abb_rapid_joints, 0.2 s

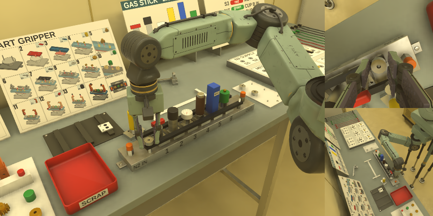R joints 36 108 -79 122 111 -90 115, 569 188 77, 0 0 -100, 46 89 0, 28. Torso joints 615. Base. Camera 96 460 526, 69 -47 -55, -58 -81 -4
MoveAbsJ [35.7,107.9,-78.6,121.8,111.2,-90.0,115.5], vmax, fine, tool0;
g_MoveTo 28.2;
Set_torso [614.7];
Set_base [0.0,0.0,0.0];

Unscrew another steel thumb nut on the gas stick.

MoveAbsJ [35.9,108.6,-78.9,121.7,111.6,-89.4,145.2], vmax, fine, tool0;
Set_base [-0.1,-0.1,0.0];
